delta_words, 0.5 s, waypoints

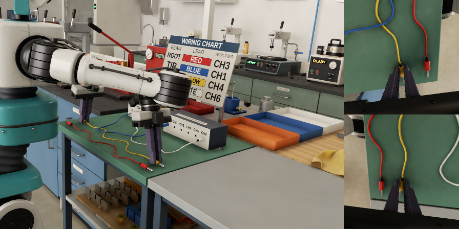R -25 456 1101, 15 97 -19, 77 0 63, 12. L -358 456 1506, -15 97 19, -77 0 -63, 12. Base. Camera 471, 2 26 97, 100 -6 0

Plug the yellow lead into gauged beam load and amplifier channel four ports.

R up 15 ccw 2 close 12 L right 1 up 16 near 1 cw 2 close 12 B500500500
